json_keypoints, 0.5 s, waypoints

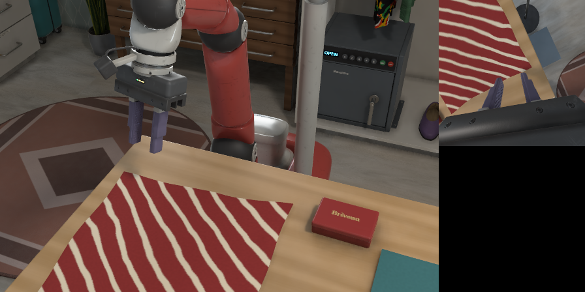R 486 21 966, 29 -6 -96, -23 -97 -1, 36. Camera 1106 435 1520, -72 -33 -61, -39 92 -3
{"arm": {"points": [451.6, 27.9, 1080.7, 492.6, 48.4, 966.4, 479.7, -5.9, 965.6]}}

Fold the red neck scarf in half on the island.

{"arm": {"points": [477.7, 3.5, 1033.8, 516.3, 10.5, 917.0, 483.8, -34.9, 916.9]}}
